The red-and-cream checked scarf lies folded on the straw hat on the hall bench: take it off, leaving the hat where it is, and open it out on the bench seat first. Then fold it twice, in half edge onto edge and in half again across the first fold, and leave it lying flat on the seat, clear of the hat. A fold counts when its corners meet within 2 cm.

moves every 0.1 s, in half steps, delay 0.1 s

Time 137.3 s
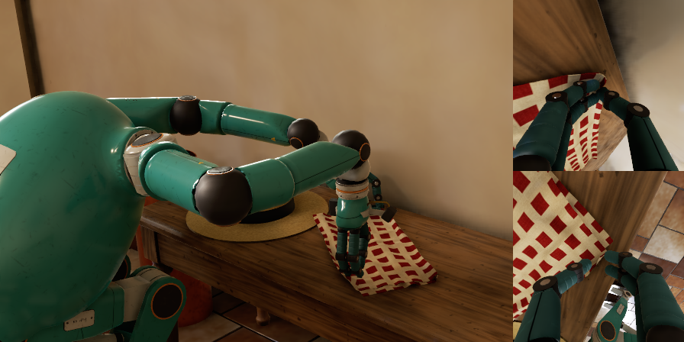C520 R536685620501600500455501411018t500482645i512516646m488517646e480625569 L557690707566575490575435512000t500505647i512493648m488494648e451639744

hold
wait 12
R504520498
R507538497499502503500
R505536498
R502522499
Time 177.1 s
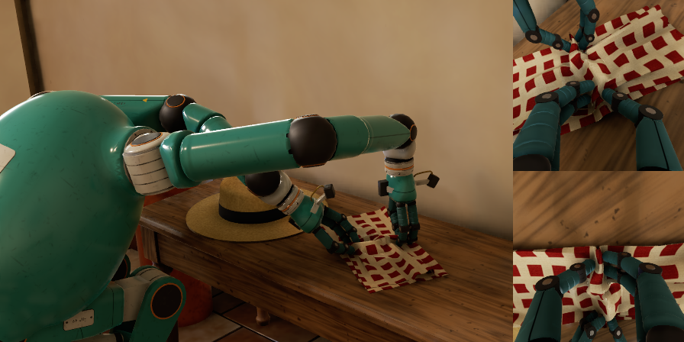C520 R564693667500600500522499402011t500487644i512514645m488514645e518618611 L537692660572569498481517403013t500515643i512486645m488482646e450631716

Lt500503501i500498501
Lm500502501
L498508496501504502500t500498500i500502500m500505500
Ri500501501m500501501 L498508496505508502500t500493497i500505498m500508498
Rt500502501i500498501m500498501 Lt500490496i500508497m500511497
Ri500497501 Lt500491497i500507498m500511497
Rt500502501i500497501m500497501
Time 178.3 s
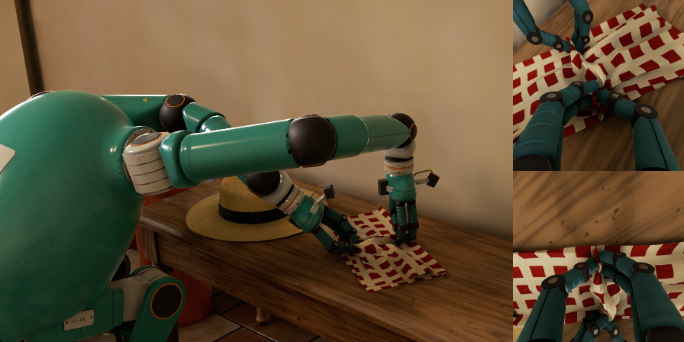C520 R564693667500600500522500402001t500491646i512509647m488510647e518618611 L537692661572569498478520405000t500506642i512492644m488487645e450631716

Rt500500499i500494500m500495500
Rt500500499i500499499m500494499 Lt500496498i500505498m500510497
Rm500493499
Rt500503499i500496499m500498499
Rt500508497i500492497m500495497
Rt500512495i500488496m500492496
Rt500514493i500487494m500489495
Ri500488495
hold
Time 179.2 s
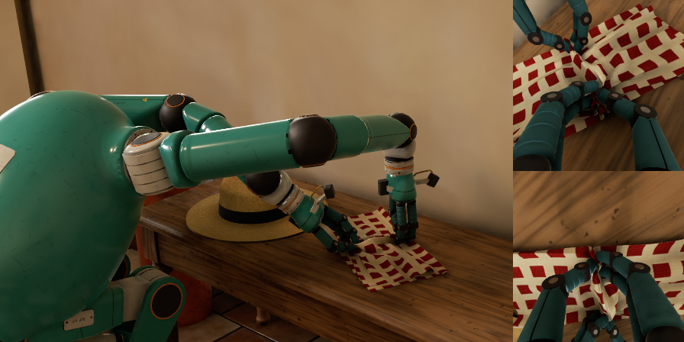C520 R564693666500600500522500402000t500491645i512505647m488505647e518618611 L537692661572569498478520405000t500506642i512492644m488489645e450631716

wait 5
R500492500 L498496495
R500476500 L498482495
R503462501 L500466500t500497499i500504499m500506498
R501454502 L499458503500502500500t500500501i500501500m500502500
R503444501500506500500 L500446509500508500500t500501501i500500501m500501500e506478532
R503432501500514500500 L500436515499512498500i500501500e507476550
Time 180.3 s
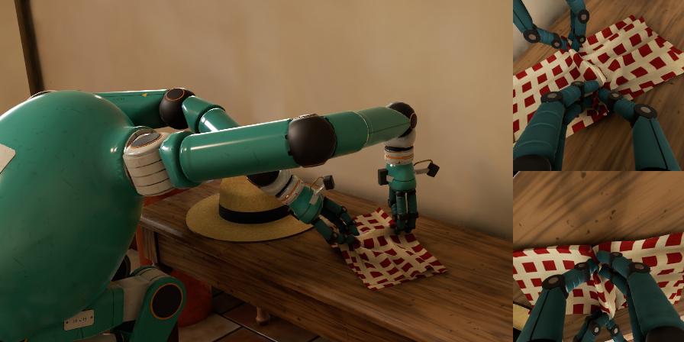C520 R565686667500600500522500402000t500491645i512505647m488505646e517617610 L537686660572570497477520405000t500507642i512492645m488491645e450627718

R502426504500516500500 L502430523499514498500m500502499
R500428504500516500500 L502430523501518497500t500499500
R501430506500522500500 L502432530501522497500
R501438508500526500500 L504440533499526498500e499492572
R500444511501526502500 L504446538499528498500m500502500e499502572
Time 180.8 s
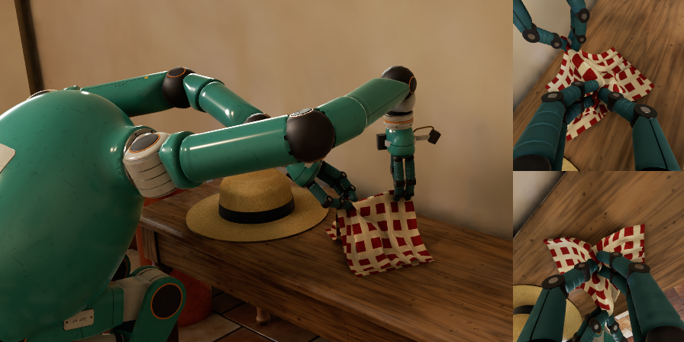C520 R565665668501600500504500400000t500491645i512505647m488505646e517615612 L537666667572568485461521410000t500508643i512492645m488492645e451618736

R500446511499528503500 L504448540499528498500t500498500i500502500
R500448511500528500500 L504448540498528496500t500499500
R499452513500528500500 L507454541498528496500
R499460513498532501500 L509460544499532498500t500498499i500502499m500503499
R498466516500534500500 L511464545498534496500
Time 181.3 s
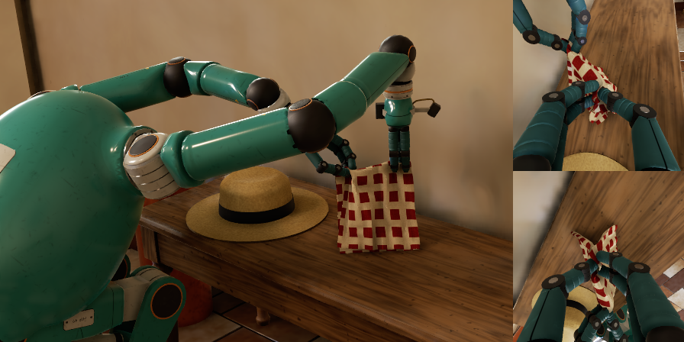C520 R565653670500600500481500402000t500491645i512505647m488505646e518612616 L538653676568566467442522422000t500508644i512493646m488492646e449617750

R498470516500534500500 L513470549498536496500i500502499
R497472517500536500500 L514474551498536496500
R497474519500536500500 L514474551498536496500
R498476516500532500500e506496524 L514476546498534496500
R500484509500520500500 L508484529498522496500
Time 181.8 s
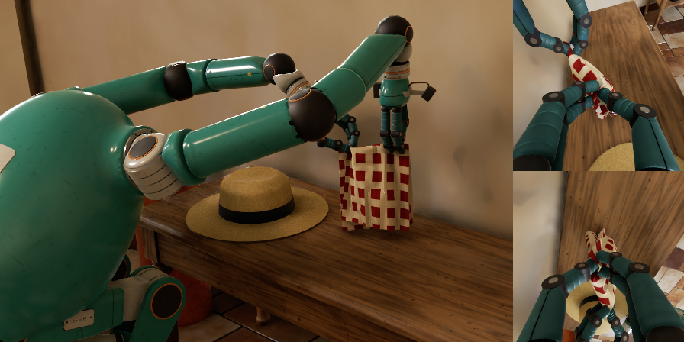C520 R565644675500600500450500413000t500491645i512505647m488505646e518609621 L541645689556563446421523444000t500508644i512493645m488493646e447622759

hold
hold
L500502500500500500500
hold
hold
